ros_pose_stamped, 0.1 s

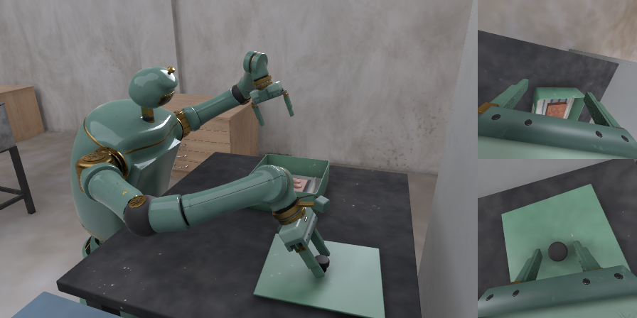R 812 -323 33, 54 -3 -84, -6 -100 0, 62. L 578 247 192, 37 -2 -93, 93 -6 37, 109. Base. Camera 856 -975 546, -31 87 -38, 95 32 -3
right_pose: {position: {x: 0.8117, y: -0.3225, z: 0.0326}, orientation: {x: 0.958, y: -0.030, z: 0.284, w: 0.009}}
right_gripper: {position: 0.0621}
left_pose: {position: {x: 0.5777, y: 0.2474, z: 0.1917}, orientation: {x: 0.715, y: 0.673, z: 0.129, w: 0.138}}
left_gripper: {position: 0.1088}
base: {forward: 0.0000, left: 0.0000, turn_left: 0.000}

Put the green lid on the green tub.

right_pose: {position: {x: 0.8115, y: -0.3222, z: 0.0326}, orientation: {x: 0.958, y: -0.030, z: 0.284, w: 0.009}}
right_gripper: {position: 0.0401}
left_pose: {position: {x: 0.5776, y: 0.2473, z: 0.1918}, orientation: {x: 0.715, y: 0.673, z: 0.129, w: 0.138}}
